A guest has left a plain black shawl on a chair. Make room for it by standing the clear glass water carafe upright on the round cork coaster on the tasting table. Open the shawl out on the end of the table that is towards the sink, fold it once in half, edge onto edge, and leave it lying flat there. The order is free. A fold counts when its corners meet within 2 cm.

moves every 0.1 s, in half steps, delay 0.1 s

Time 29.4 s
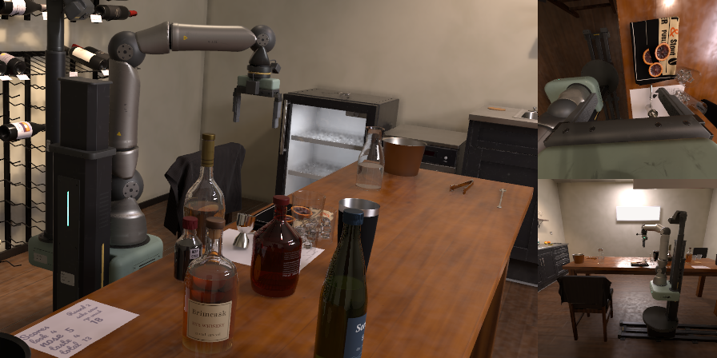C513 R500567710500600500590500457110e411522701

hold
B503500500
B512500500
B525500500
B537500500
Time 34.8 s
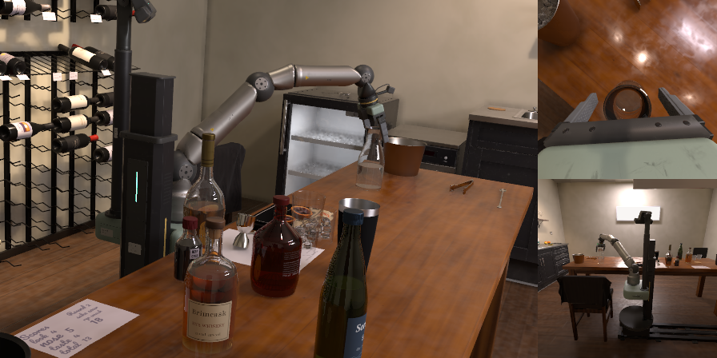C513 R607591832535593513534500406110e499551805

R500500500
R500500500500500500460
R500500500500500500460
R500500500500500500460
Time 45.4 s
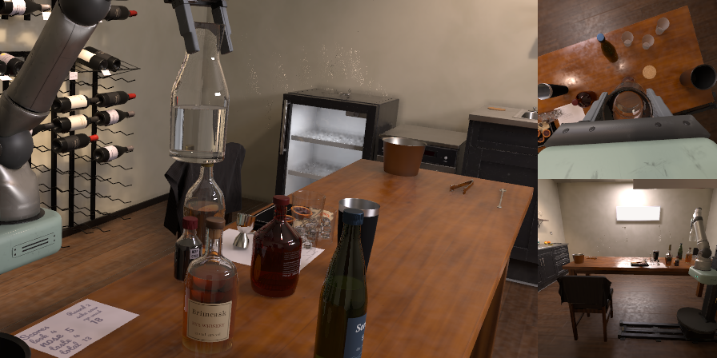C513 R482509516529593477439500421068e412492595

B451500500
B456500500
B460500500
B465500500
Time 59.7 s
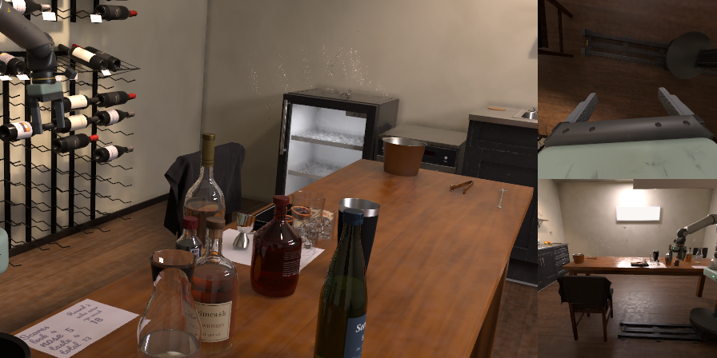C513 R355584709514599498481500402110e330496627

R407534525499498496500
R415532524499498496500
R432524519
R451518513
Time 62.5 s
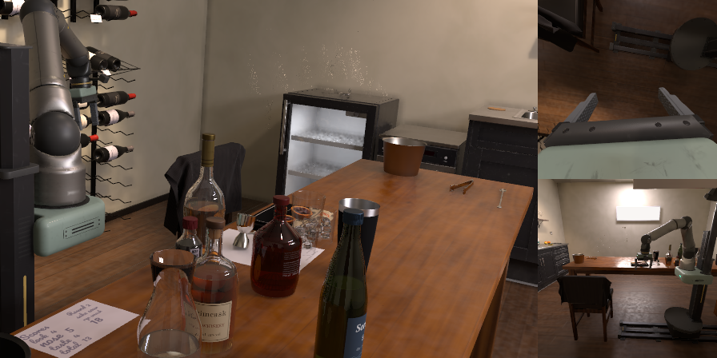C513 R363593792517598497482501402110e351505705

B573501499
B573501499
B573501499
B572501499
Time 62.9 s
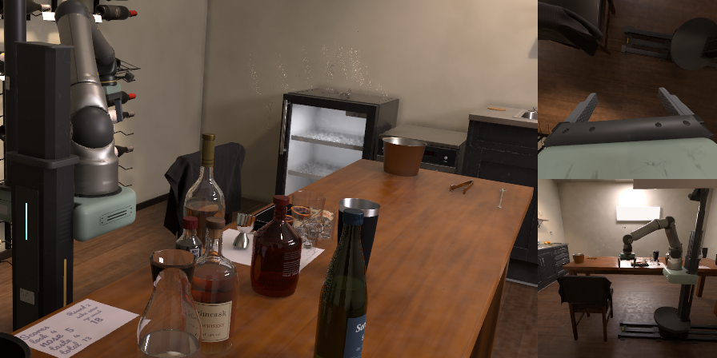C513 R378593822517599497482501402110e365505734

B572501499
B570501499
B569501499
B567501499
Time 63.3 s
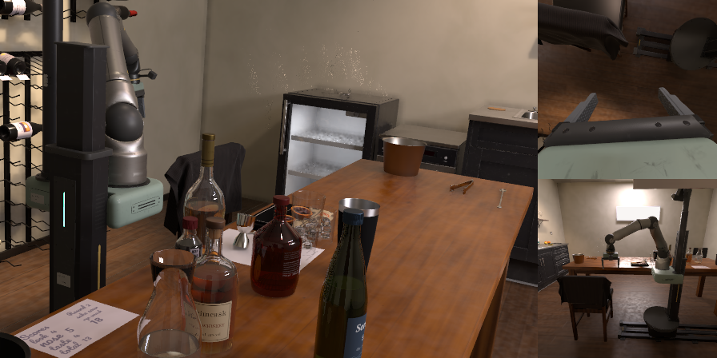C513 R391594850517598497481500402110e379505763

B564501499
B561501499
B559501499
B555501499
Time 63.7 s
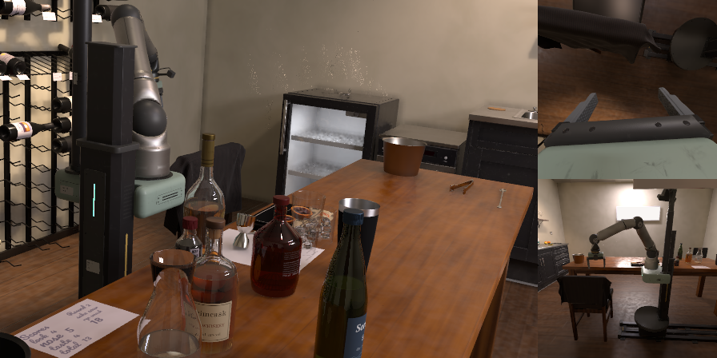C513 R404593876517598497481501402110e391505789

B551501499
B547501499
B543501500
B539501500
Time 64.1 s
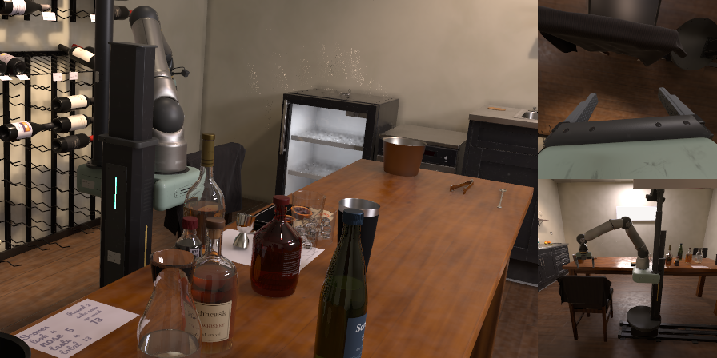C513 R414593896517599497481500402110e401505810

B534501499
B529501499
B523500500
B518500500
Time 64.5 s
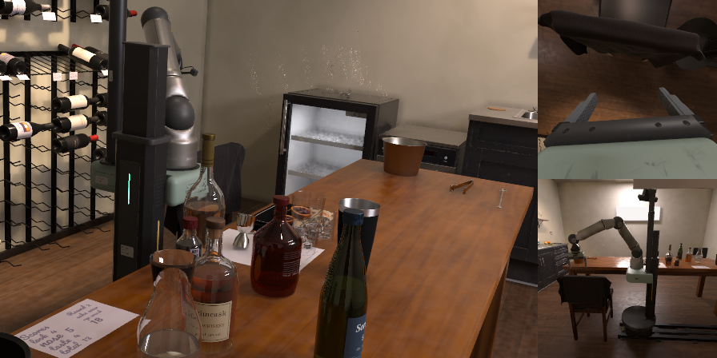C513 R420593909517598497481500402110e407505825

B513501500
B508500500
hold
hold
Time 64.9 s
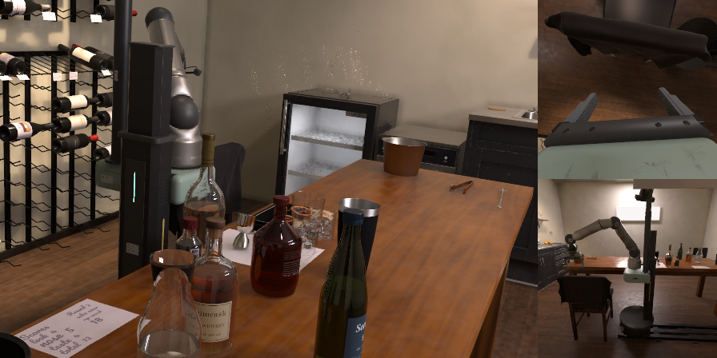C513 R422593914517599497481500402110e410505830

hold
hold
hold
R498526501500502494460
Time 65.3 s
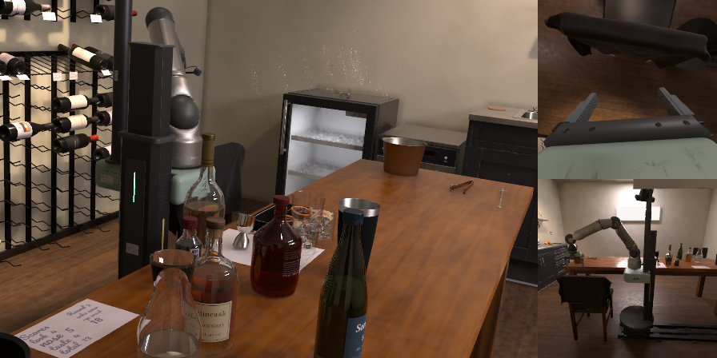C513 R422593913517598497481501402110e410505830

R498554501498504490460
R494578502497506486464
R496592500497506482500
R494602500495506478500
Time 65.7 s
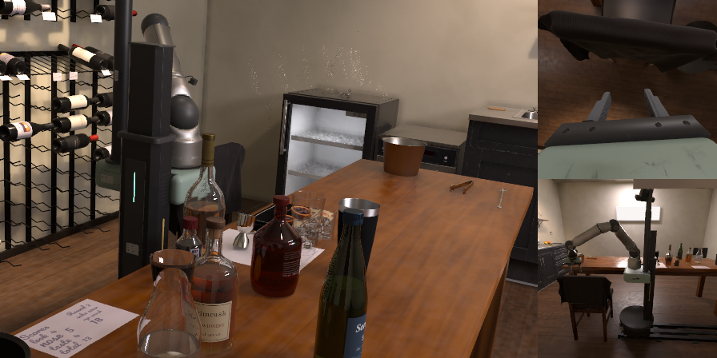C513 R422604914524597495478500402060e406510834

R494606500495508478500
R496606500498508479500
R496604500498508479500
R502604499495508478500
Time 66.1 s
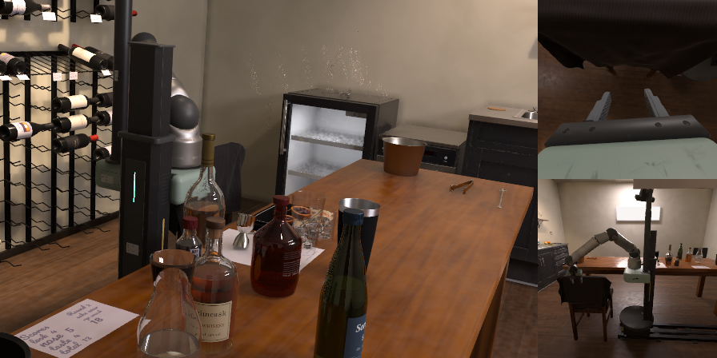C513 R420627914539592490472501404060e396527841

R508606499495506478500
R513604495497508476500
R519602493495510472500
R527600491495510472500
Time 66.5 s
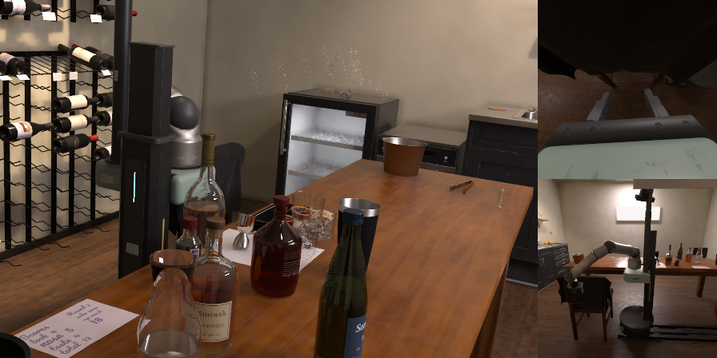C513 R422653913555581483466504406060e389550848

R533598491497510471500
R533594491495510472500
R530586490496508474500
R525568492496506480500
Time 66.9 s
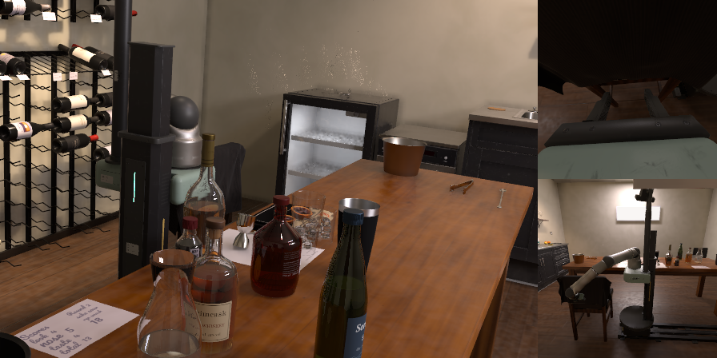C513 R429674911570567475460508409060e390579852

R517546495498504486500
R512524497
R502508499499502498500
hold
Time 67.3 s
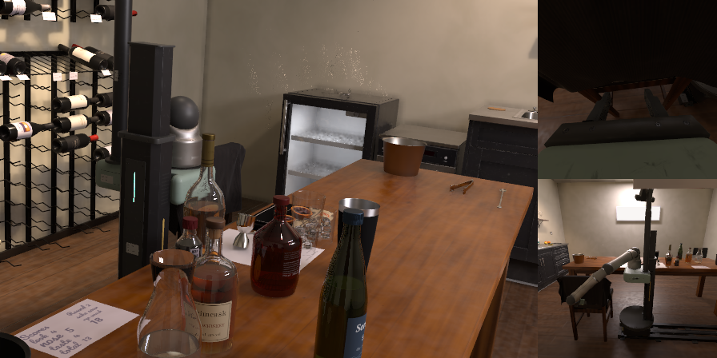C513 R432683910575560472458510410060e396596852

hold
R512506493
R527514487
R533516485
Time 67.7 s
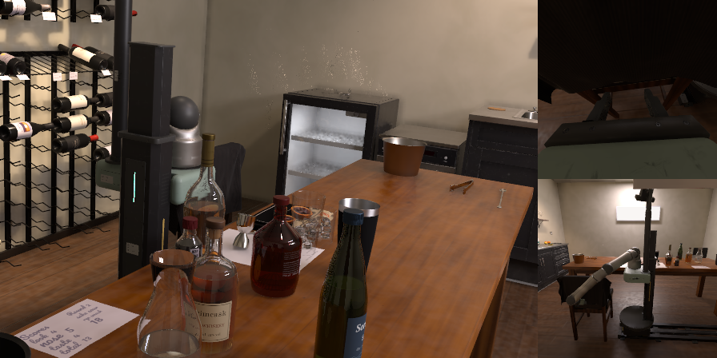C513 R434684909575560471457510410060e397597852

R533516485
R533518485501498502500
R533518485
R531516485
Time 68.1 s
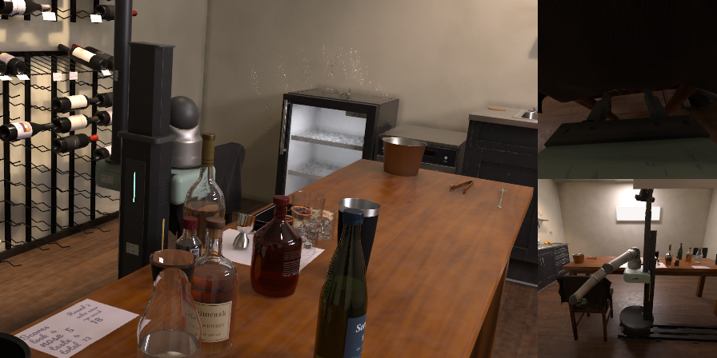C513 R441688905575560472458510410060e396595852

R526514490
R515508494
hold
hold
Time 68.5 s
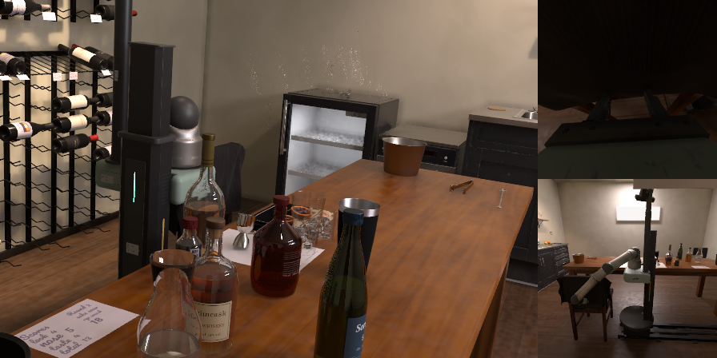C513 R446690903575560472458510410060e396595852

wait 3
R502500499
R504500499
R504500499
hold
R502500499
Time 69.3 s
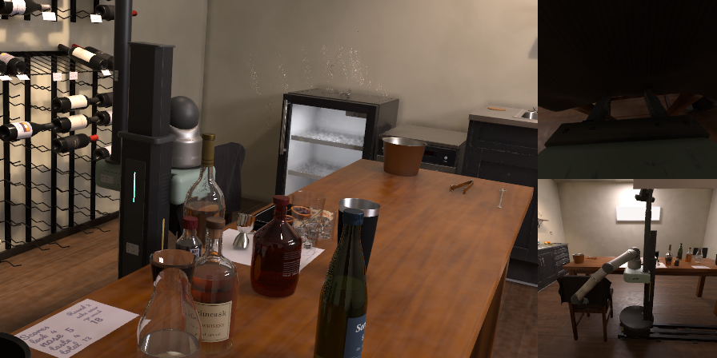C513 R446690903575560472458510410060e396595852

R504500499500500500490
R502500499500500500490
R502500499500498500490
R502500499500500500490
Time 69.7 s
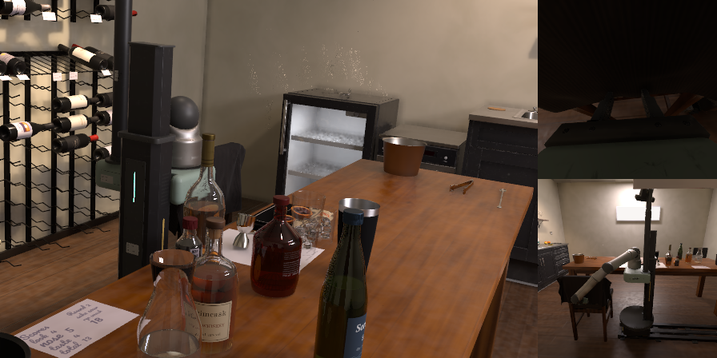C513 R447690903575560472458510410050e396594852

R502500499500502500490
R504500499500500500490
R504500499500498500490
R504500499500500500490
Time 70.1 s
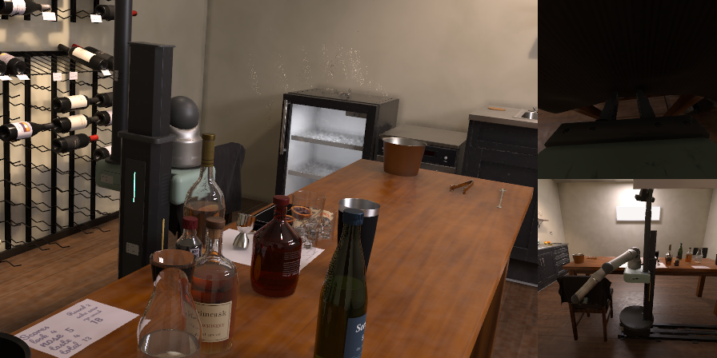C513 R447690903575560472458510410030e395594852

R504500499500502500490
R504500499500500500490
R504500499499500498490
R503500497499500498494
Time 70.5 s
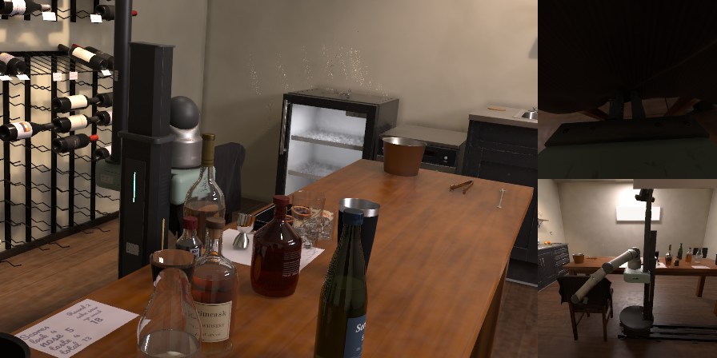C513 R448690902575560472458510410010e395594852

R504500499500500500495
hold
hold
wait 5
R493500503
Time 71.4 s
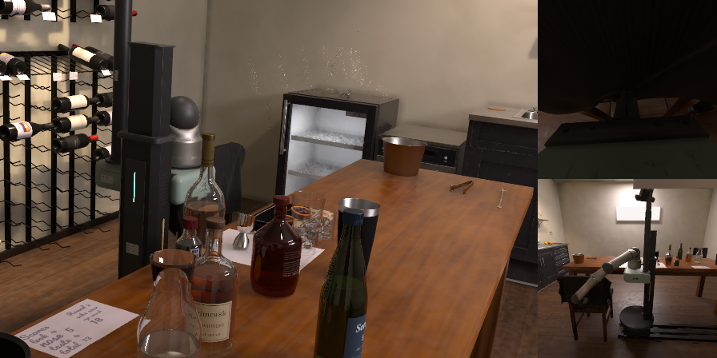C513 R448690902575560472458510410000e395594852

R484500504499502498540
R486500503499502498540
R496500501499500498540
R501500502500500500535
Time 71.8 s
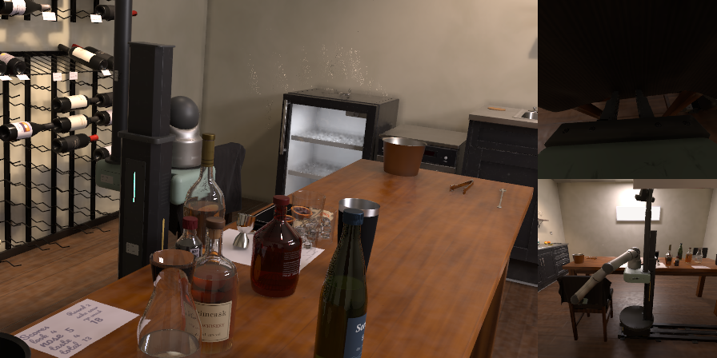C513 R446690903575559471457510410040e396595852

hold
hold
hold
R507500497
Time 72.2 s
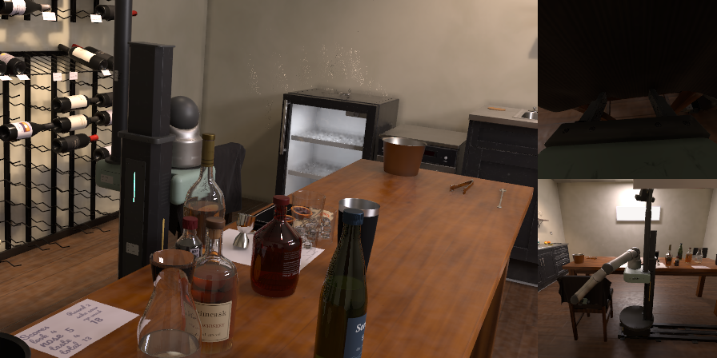C513 R446690903575559471457510410075e396596852

R515500494
hold
hold
hold
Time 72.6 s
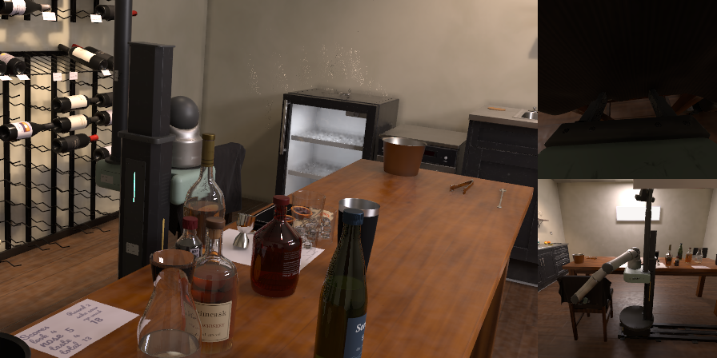C513 R447690902575560471458510410075e396595852

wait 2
R501500497
R505500496
R507500497
R509500496
hold
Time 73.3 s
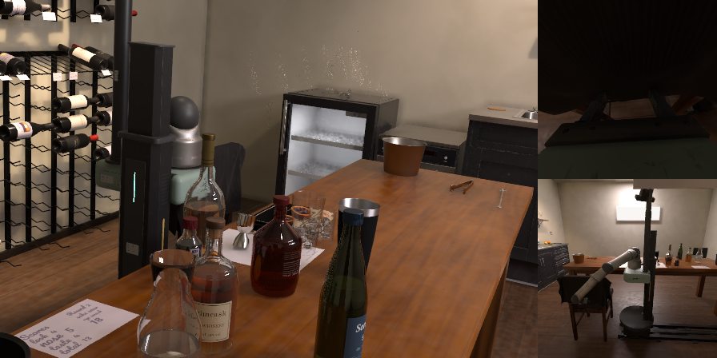C513 R448690902575560472458510410075e395594852

R509500496
hold
R511500496
R511500496499502498490
R509500496499500498500
R509500496499500498490
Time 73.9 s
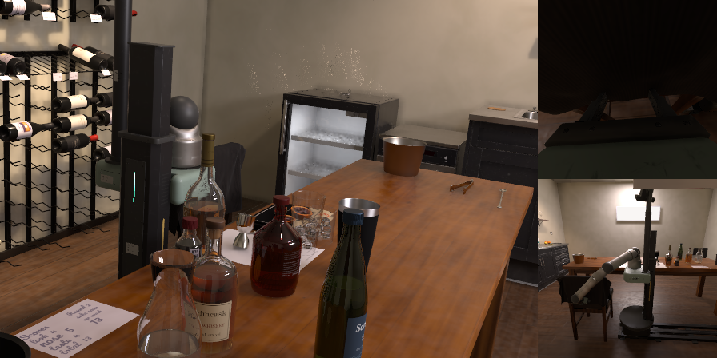C513 R448690902575560472458510410066e395594852

R510502494499502498490
R510502494499502498490
R511502496499500498490
R509502496499500498490
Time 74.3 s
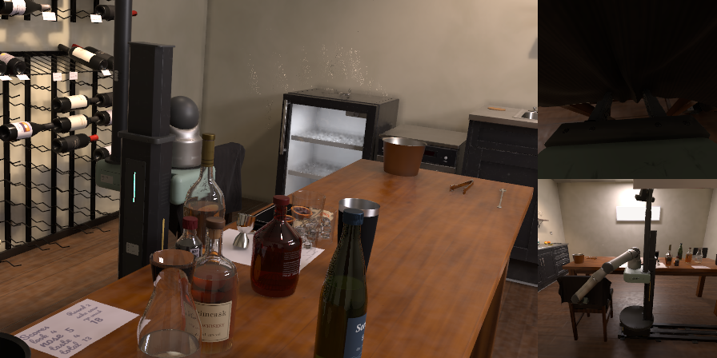C513 R448690902575560472458510410046e395594852

R509500496499502498490
R511500496499502498490
R511502496499500498490
R509500496499500498490
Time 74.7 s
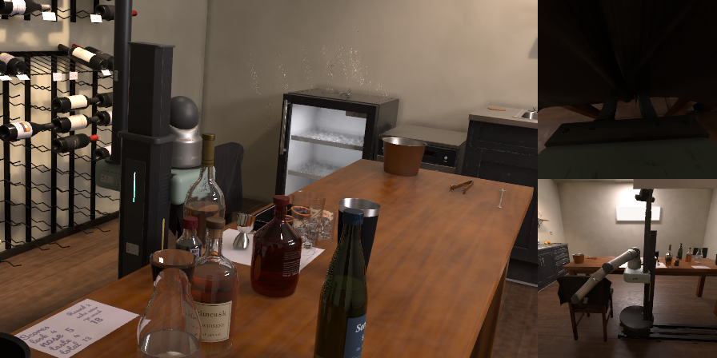C513 R448690902575560472458510410026e395594852

R509502494499502498490
R510502494499502498490
R510502494499500498492
R509502494498500501492
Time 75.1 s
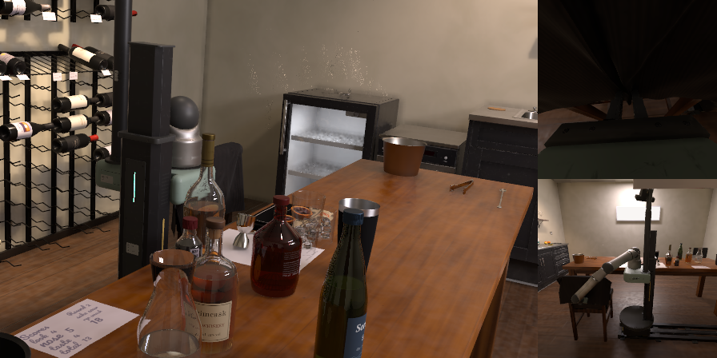C513 R448690902575560472458511410007e395594852

R509502494498502501495
R509502494499502498500
hold
hold
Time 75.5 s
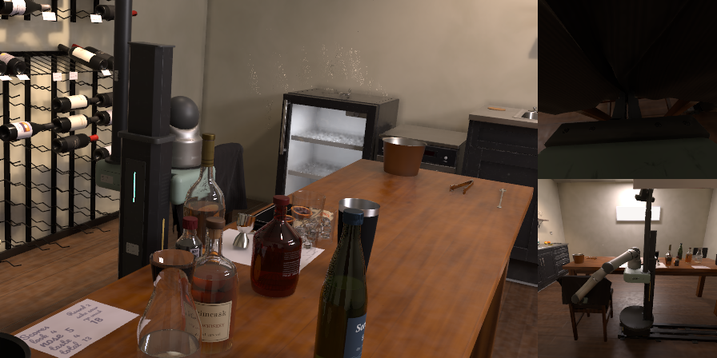C513 R448690902575560472458511410003e395594852

hold
hold
hold
hold
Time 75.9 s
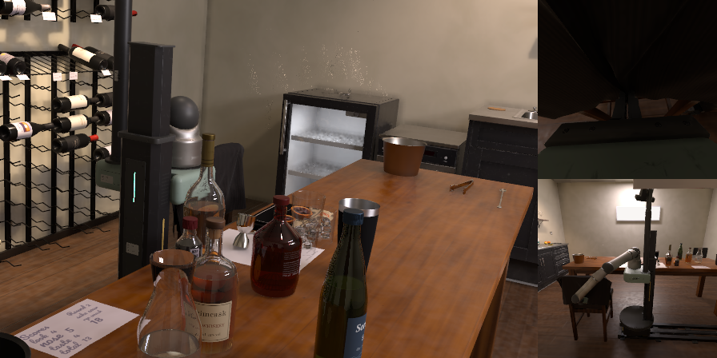C513 R448690902575560472458511410003e395594852

R507498495
R494484502
R480466508
R466454516
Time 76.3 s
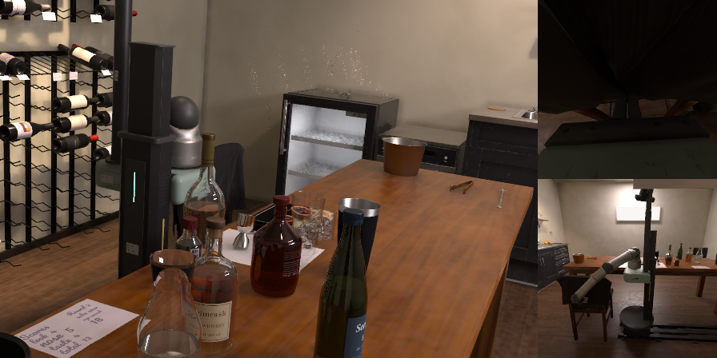C513 R447687903575559472458510410003e395593852

R462448518
R466446516
R470442516501500502500
R476434516501500508500
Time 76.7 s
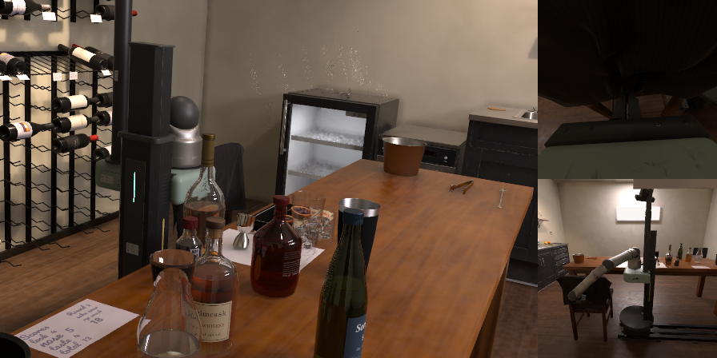C513 R439676907575560472458511410003e392586852

R482424514502500516500
R490412513505500522500
R497400514506498526500
R503394514505498528500
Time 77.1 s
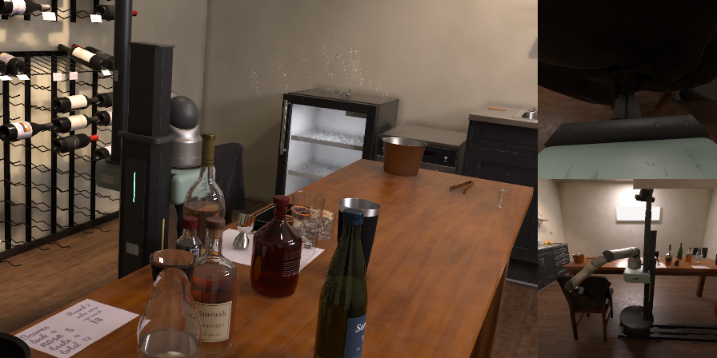C513 R436658910567570474457508410003e389568851

R505394513505500528500
R506396510506500530500
R511398506506500530500
R528400500508500529500
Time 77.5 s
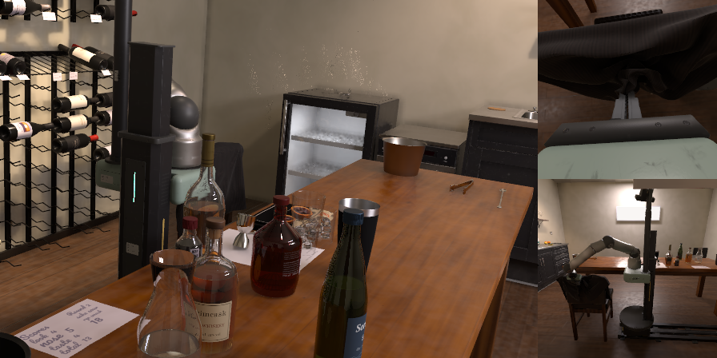C513 R437635912549584479457502410003e396541849

R542408492508500531500
R556420479510500530500
R569432472511500528500
R579446466511500528500
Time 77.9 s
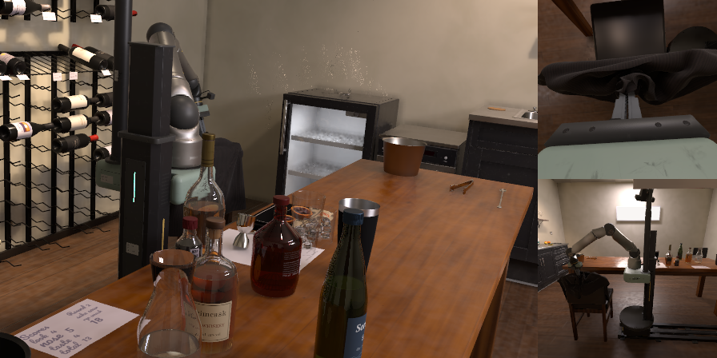C513 R447615909529595486457500410003e409518842

R586458461511500528500
R589470460509500522500
R595480457507500519500
R597492457504500511500
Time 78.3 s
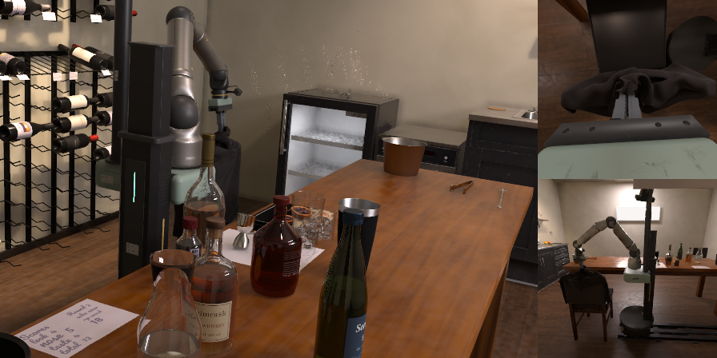C513 R466607900511599494458499409003e427503834

R600502455502500506500
R599512456
R599518456501500502500
R599520456
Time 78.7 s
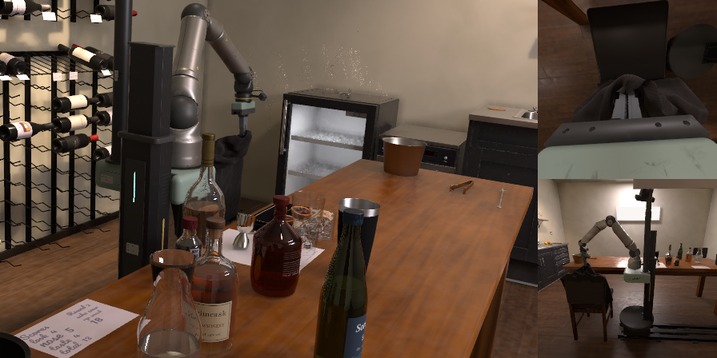C513 R488608890506600496458499409003e440499831

R598520454501500502500
R599520456
R599520456501500502500
R599522456
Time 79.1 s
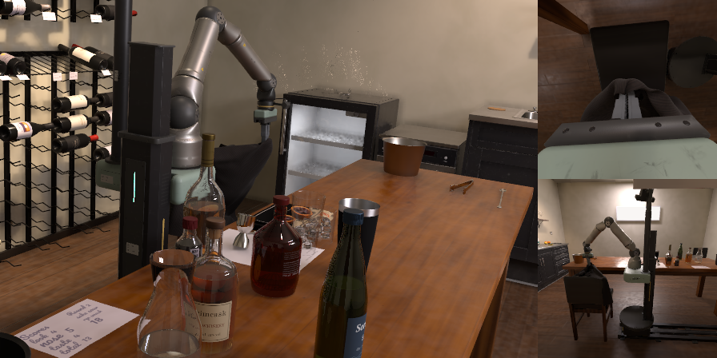C513 R510613880505600497458499409003e453501831

R598520454501500502500
R599520456501500504500
R599520456
R598520454
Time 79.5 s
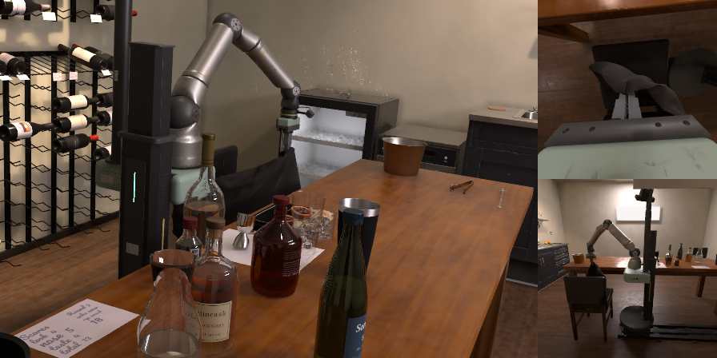C513 R532617870502600498458499409003e467505831

R591518459503500501500
R557512475
R518504491
hold
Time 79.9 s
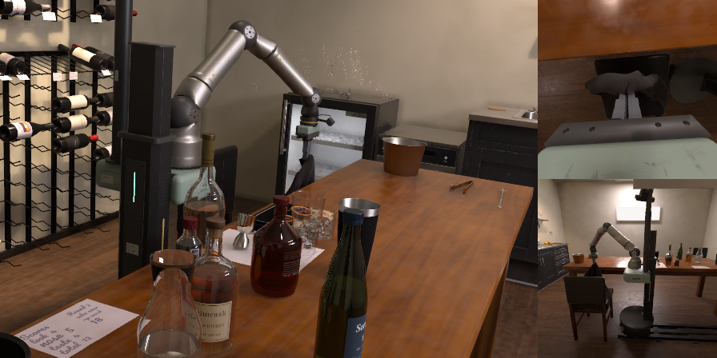C513 R547621863501600499458500409003e480510829

hold
hold
R543506483
R586514463501500502500
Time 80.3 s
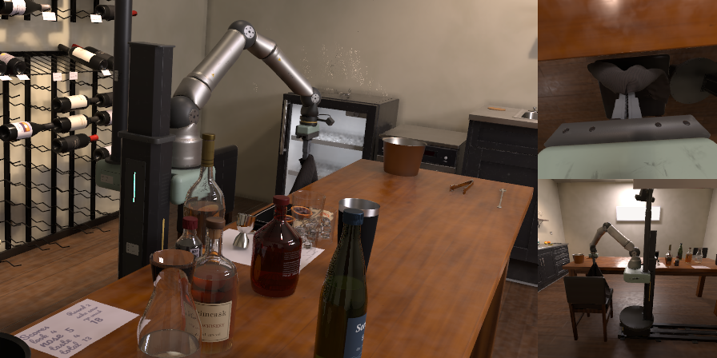C513 R547621863502600499458500409003e480510829

R602518452
R600514453
R600512453
R600512449
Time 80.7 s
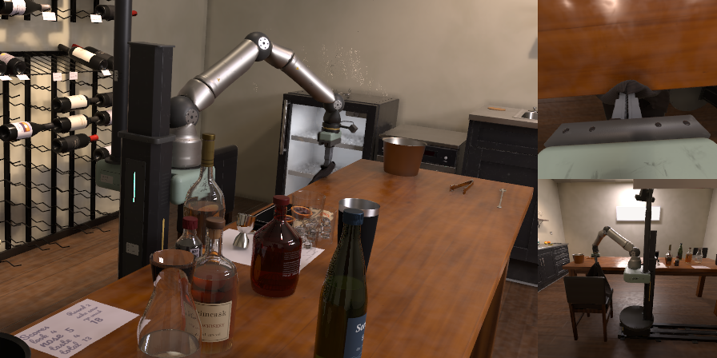C513 R570624852500600499458500409003e494519826

R597512448
R597512446
R596512444
R594510440
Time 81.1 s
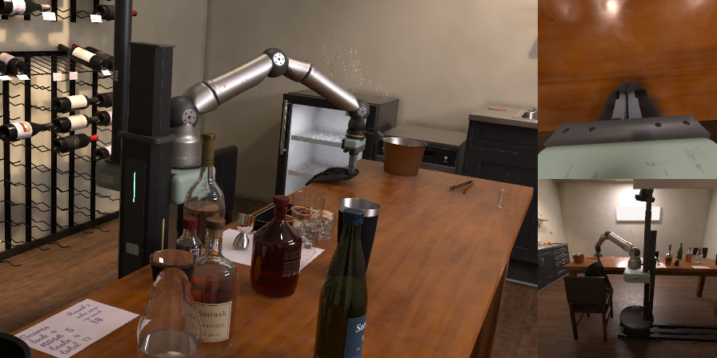C513 R591627840500600500458500409003e509531820

R590510440500500496500
R586510441501500491500
R583508443500502485500
R576508443503500480500
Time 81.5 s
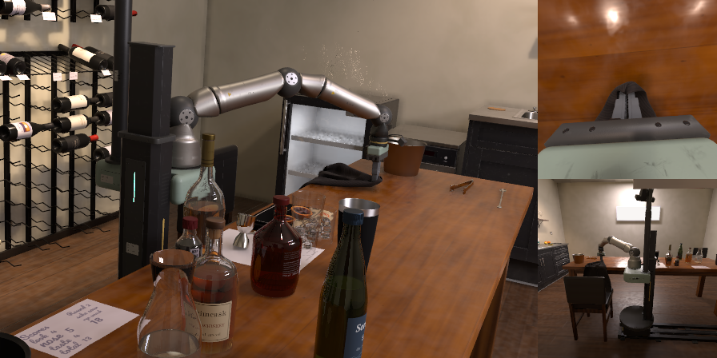C513 R611629827504600500458502409003e522545810

R574506442504500477500
R571506441504500477500
R571506441503500475500
R571506441503500475500
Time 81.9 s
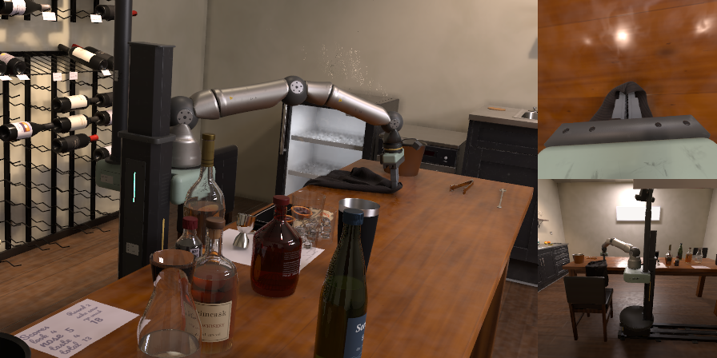C513 R626630814520598502459511410003e527551801

R571506441504500477500
R567506443502500478500
R556504452501500480500
R543504463503500486540
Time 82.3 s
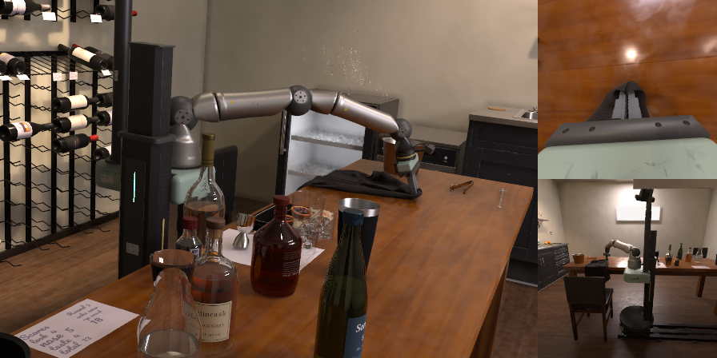C513 R641631801536593504461519410003e531558792

R525502481501500493540
R509504494500500496540
R501500502499500498517
hold
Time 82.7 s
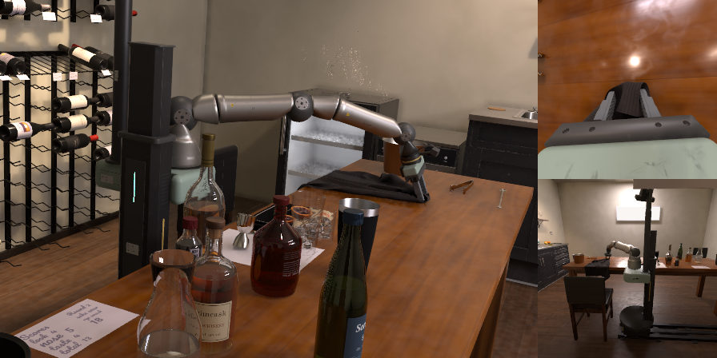C513 R645632797541591505462522410043e533562788

hold
R499496503
R496478501
R493456499
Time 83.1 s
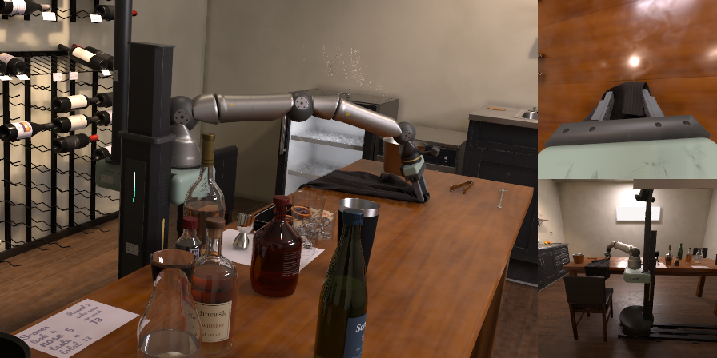C513 R645631797540591505462521410050e533562788

R488436498
R485428495
R481424484498498505500
R473428470496494512500
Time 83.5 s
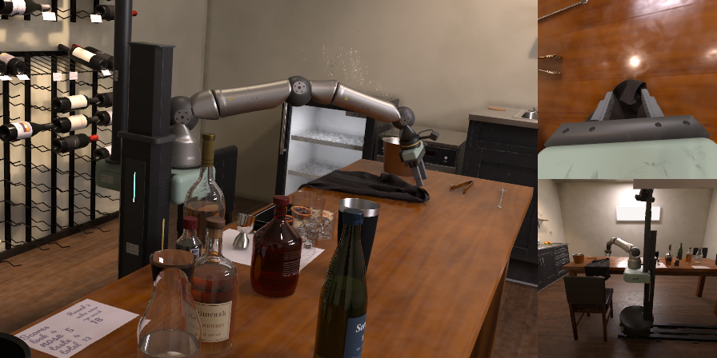C513 R642617797540591505462521410050e530550790

R464432454495488519500
R457434446492486523500
R458440444490486523500
R461446447492486523500
